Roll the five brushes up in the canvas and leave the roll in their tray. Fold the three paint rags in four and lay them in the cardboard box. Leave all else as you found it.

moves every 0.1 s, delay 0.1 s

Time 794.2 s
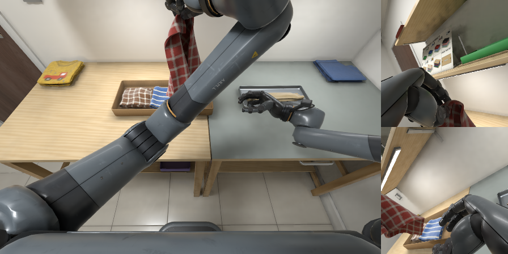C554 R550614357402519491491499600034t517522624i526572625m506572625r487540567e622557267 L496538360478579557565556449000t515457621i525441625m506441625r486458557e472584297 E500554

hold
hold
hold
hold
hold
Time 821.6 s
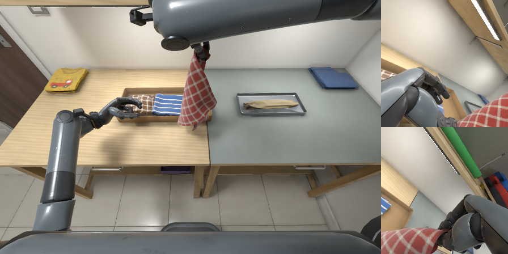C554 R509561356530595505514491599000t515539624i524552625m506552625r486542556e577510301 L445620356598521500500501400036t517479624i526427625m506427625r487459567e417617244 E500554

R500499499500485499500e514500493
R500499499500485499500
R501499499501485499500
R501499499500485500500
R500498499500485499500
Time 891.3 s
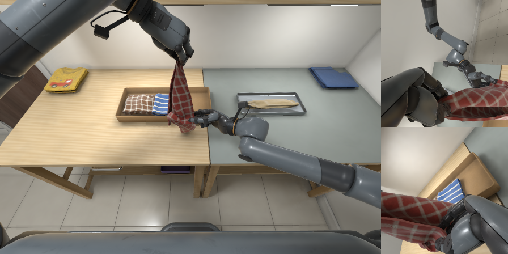C554 R501619343400508495499548588005t517533624i525560625m506550625r487540567e613586263 L491562356521587545413496548000t518455621i525441625m506447623r486457556e398550296 E500554

Rt505536482i499483493m500482489r500500497
Rr500500497
Rm500481488r500500497
Ri499485493r500500497
Rt504533482r500500497
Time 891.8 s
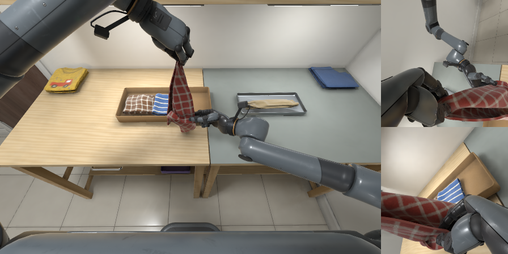C554 R501619343400508495499548588000t518539623i524555624m506552625r487540562e613586263 L491562356521587545413496548000t518455621i525441625m506447623r486457556e398550296 E500554

Rm500480488
Rr500501497
hold
Ri499484493
Rr500501499
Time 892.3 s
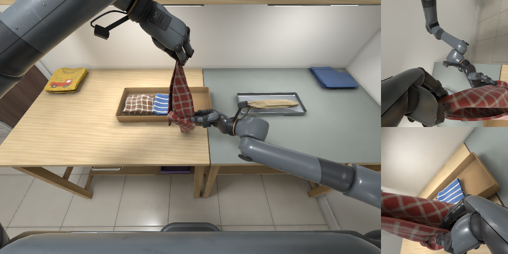C554 R501619343400508495499548588000t518539623i524555624m506551625r487541557e613586263 L491562356521587545413496548000t518455621i525441625m506447623r486457556e398550296 E500554

hold
Rt504534482r500501499
hold
L500500499500499500500
R503497499504499497500 L499499498499494500500
R506494499508497495500 L497499497498488501500
R508493498509496494500 L497498497497485501500
R507492498509496494500 L498498497497485501500
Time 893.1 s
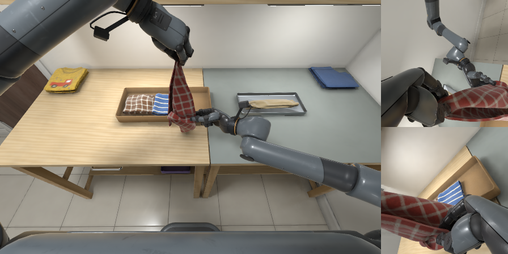C554 R502618343401512494499543590000t518540623i524555624m506551625r486543556e614584263 L490562356516588545409496540000t518455621i525441625m506447623r486457556e396549295 E500554

R507492499510496494500 L497499497497485501500
R507493499510496494500 L497498496497485501500
R507493498510496494500 L497498496497485501500
R507492498510496494500 L497498497497485501500
R508493499509496495500 L497498497496485501500
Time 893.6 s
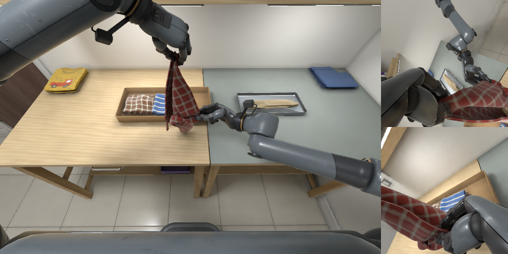C554 R507615342404525490497527596000t518540623i524555624m506551625r486543556e618577263 L488561354501590543401495513000t518455621i525441625m506447623r486457556e394546293 E500554

R508493499509496495500 L497498497496485501500
R508493498510496494500 L497498498497485501500
R507493498510496494500 L496499497497485501500
R507493498510496494500 L496499497497485501500
R507492498509497494500 L497499497497484501500
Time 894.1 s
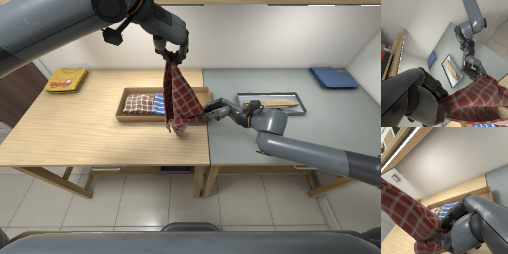C554 R511611342408537488491510599000t518540623i524555624m506551625r486543556e620571262 L485561352489593535401494485000t518455621i525441625m506447623r486457556e394543292 E500554

R506491498505498493500 L496501496496485500500e500491499
R506490497501498491500 L495503495496485499500e496494496
R506489496499499490500 L494503495496485498500
R506489497499499490500 L493504495496485498500
R505489497499499490500 L493503496496485498500
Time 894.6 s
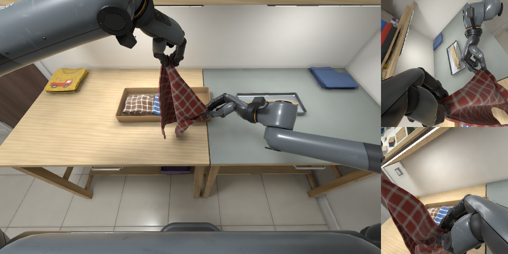C554 R515607340415551488488504599000t518540623i524555624m506551625r486543556e623559263 L483562350481595524409492459000t518455621i525441625m506447623r486457556e393541292 E500554

R506489497499499489500 L494504496495485498500
R506488496499500490500 L494504495495485498500
R505487496499500490500 L493504494496485498500
R505488496499499490500 L493503494496485498500
R505488497499499489500 L493503495496485498500
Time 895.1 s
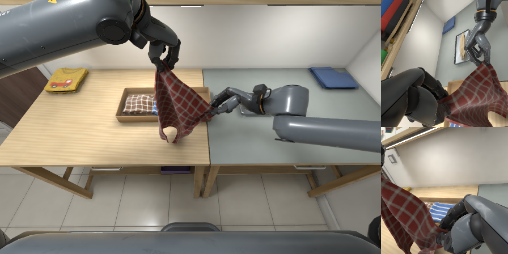C554 R519602339426566487489508599000t518540623i524555624m506551625r486543556e623541265 L479564346480597510424491436000t517455621i525441625m506447623r486457556e391541290 E500554

R505489497499499489500 L493504496495485498500
R505489497499499490500 L493504496495485498500
R505489497499499490500 L493504495496485498500
R505489497499499490500 L493504494496485498500
R502490497499499490500 L494504494496487498500
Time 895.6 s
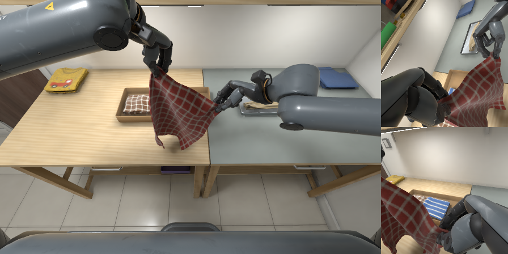C554 R523596337439578484489512599000t518540623i524555624m506551625r486543556e622532264 L475567343483599497444488418000t517455621i525441625m506447623r486457556e390540289 E500554

R500490498499500490500 L495504495497490498500
R500490499499500490500 L495505495498492498500
R500491499499499491500e499501506 L495505495498492498500
R499491498500499491500e499508508 L495505495498491498500
R500491497500500491500e498510509 L496505495498491498500
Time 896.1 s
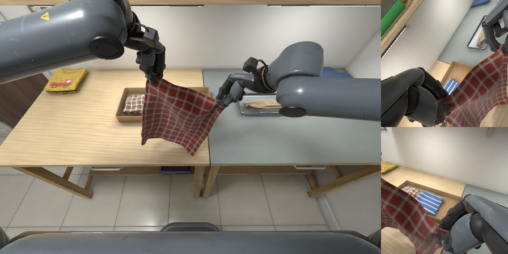C554 R524591336454587482491515598000t518540623i524555624m506551625r486543556e620530266 L473569340489599489461485409000t517455621i525441625m506447623r486457556e388540286 E500554

R500490497499500491500e497506510 L496505495498491497500
R500490497499500491500 L495505494498491497500
R499490498500500491500 L495505494498491498500
R499491498500499491500 L496505495498491498500
R499491498499499491500 L496505495498492498500
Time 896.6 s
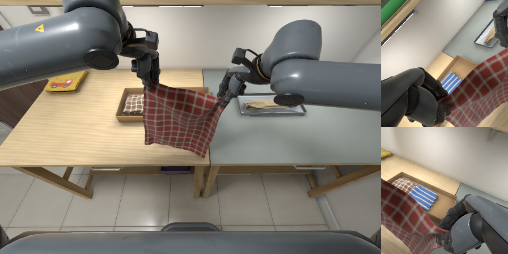C554 R525586334469593482493517598000t518540623i524555624m506550625r486543556e619532271 L470572337496599484476483404000t517455621i525442625m506447623r486457556e386541283 E500554

R500491498499500491500 L496505495499492497500
R500491498499500491500 L496505494499491497500
R499491498499500490500 L495505494498491498500
R499491498500499490500 L495504494498491498500
R500492498500500492500 L496504495498492498500
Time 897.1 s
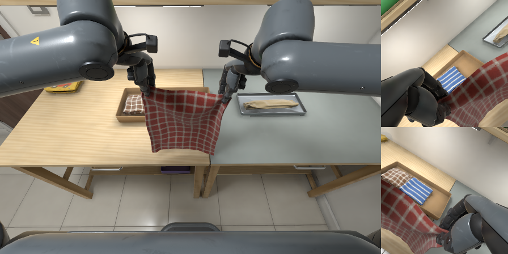C554 R526581333486597480496520598000t518540623i524555624m506550625r486543556e615530278 L468575334503598481491481402000t517455621i525442625m506447623r486457556e384541280 E500554

R500495498500500495500 L497503496498495498500
L499501498
L500500500500500500500
hold
hold
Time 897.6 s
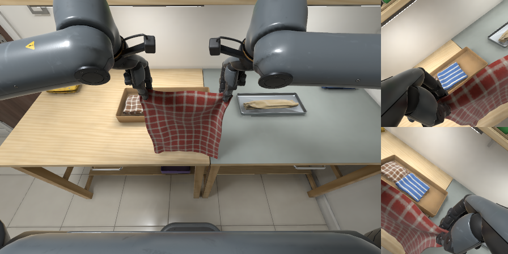C554 R526579332494598480497520598000t518540623i524555624m506550625r486543556e613528281 L467576332507598479498479402000t517455621i525442625m506447623r486457556e383541278 E500554

hold
hold
hold
hold
hold
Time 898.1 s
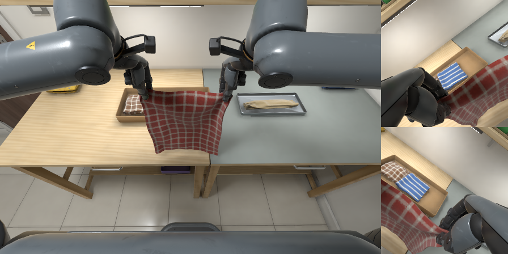C554 R526579333494598480497520598000t518540623i524555624m506550625r486543556e613528281 L467576332507598479498479402000t517455621i525442625m506447623r486457556e383541279 E500554

hold
hold
hold
hold
hold
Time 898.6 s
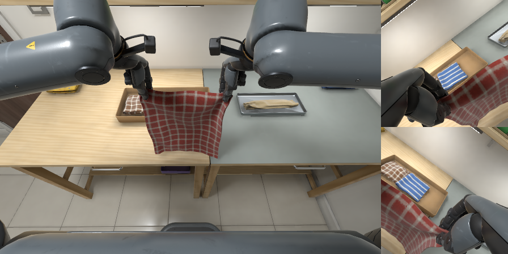C554 R526579332494598480497520598000t518540623i524555624m506550625r486543556e613528280 L467576332507598479498479402000t517455621i525442625m506447623r486457556e383541278 E500554

hold
hold
hold
hold
hold
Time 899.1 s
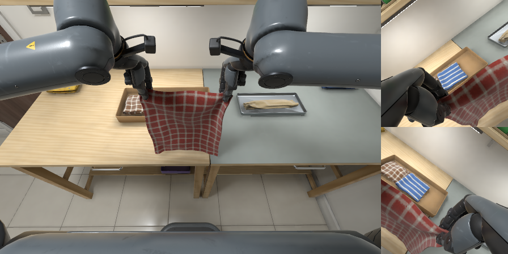C554 R526579333494598480497520598000t518540623i524555624m506550625r486543556e613528280 L467576332507598479498479402000t517455621i525442625m506447623r486457556e383541278 E500554

hold
hold
hold
hold
hold
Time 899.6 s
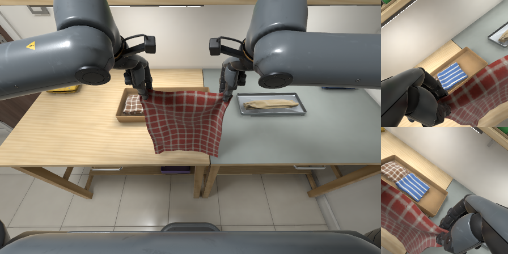C554 R526579333494598480497520598000t518540623i524555624m506550625r486543556e613528280 L467576332507598479498479402000t517455621i525442625m506447623r486457556e383541278 E500554

hold
hold
hold
hold
hold
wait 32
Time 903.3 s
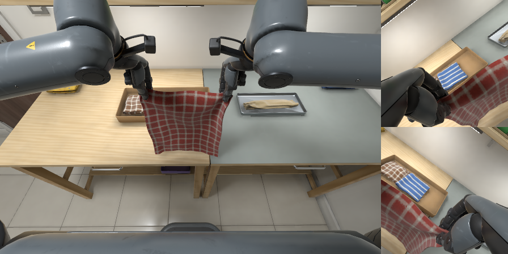C554 R526579333494598480497520598000t518540623i524555624m506550625r486543556e613528281 L467576332507598479498479402000t517455621i525442624m506447623r486457556e383541278 E500554

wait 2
R500500499499500500500 L500500499
R500500496498500500500 L500500495498500500500
R500500493496500500500 L500501492496500500500
R500501492495500500500 L500501491496500500500
R500501491495500500500 L500501491496500500500e498495497
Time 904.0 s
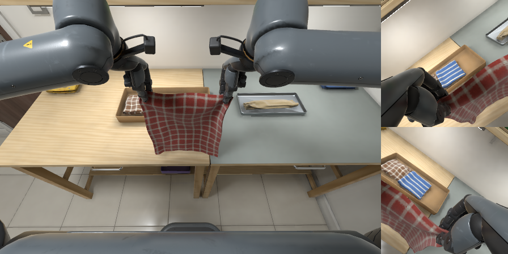C554 R526579330494597476497524597000t518540623i524555624m506550625r486543556e613528280 L467577330507597476498476403000t517455621i525442624m506447623r486457556e383541278 E500554

R500501491495499500500 L500501491495500500500
R500501491496499500500 L500501491495501500500
R500503495496500500500 L500504495496501500500
R500507500496500500500 L500507500496500500500
R500509502497500500500 L500508502496500500500
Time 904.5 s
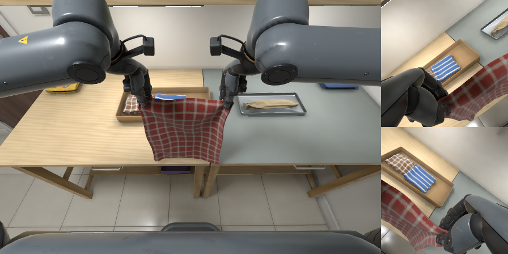C554 R526581326494595468496532595000t518540623i524555624m506550625r486543556e613528280 L467578326507595469497469405000t517455621i525442624m506447623r486457556e382539278 E500554

R501509503497500500500 L500508502497500500500
R500508502497499500500 L500508502497500500500
R500508502497499500500 L500508503497500500500
R500510508 L500510508
R501512515 L500513515
